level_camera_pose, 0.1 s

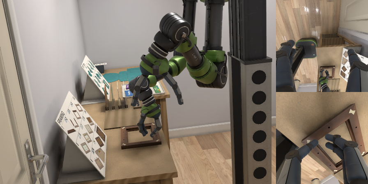R -19 645 1516, -19 98 8, -89 -21 40, 16, tips 0 -18 145, 12 16 147, -12 15 147. L 24 345 1065, -2 100 -2, -100 -2 8, 126, tips 0 75 145, 12 -74 147, -12 -74 147. Base. Camera 1502, -3 28 96, 99 11 0
R495661629481598508411479540016t500500500i500500500m500500500 L506586516498600498400498508126t500500500i500500500m500500500 B500500500

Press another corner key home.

R491661628480598505405479522016t500501500
